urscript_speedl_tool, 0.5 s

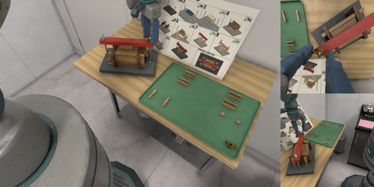R 10 448 658, -1 100 0, -53 0 85, 42. Camera 1412, -4 80 60, 100 5 0

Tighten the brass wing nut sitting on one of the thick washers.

speedl(in_tool([-0.020, -0.005, 0.000, -0.01, 0.00, 0.98]), a=5)
rq_move(153)
